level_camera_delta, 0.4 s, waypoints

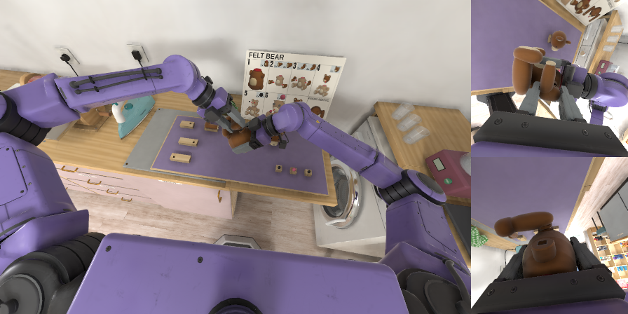R 11 469 363, -76 64 8, -10 0 -99, 79. L 1 389 365, 63 77 -5, 77 -64 -8, 38. Base. Head 6 58. Camera 616, 0 85 53, 100 0 0

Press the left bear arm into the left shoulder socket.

R500499500500499500490 L508509499499500500490 B500500500 E500500
